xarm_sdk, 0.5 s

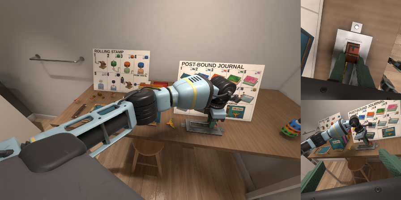R 295 -319 319, 62 73 -28, 71 -68 -21, 110. L 626 -51 38, 6 -16 -99, -93 -36 0, 23. Base. Head 30 40. Camera 188 43 463, 67 38 -64, 50 -87 0
right.set_servo_cartesian([295.4, -318.7, 319.4, -143.6, -69.6, 11.5])
right.set_gripper_position(850)
left.set_servo_cartesian([626.0, -51.0, 38.0, 179.8, -9.6, -68.8])
left.set_gripper_position(177)
base.move(0.0, 0.0, 0.0)
head.move(30.0, 39.8)

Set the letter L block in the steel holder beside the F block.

right.set_servo_cartesian([295.4, -318.6, 319.5, -143.6, -69.6, 11.5])
left.set_servo_cartesian([626.5, -51.5, 26.3, 179.8, -9.6, -68.8])
left.set_gripper_position(0)
base.move(0.0, 0.1, 0.0)
head.move(29.9, 39.9)
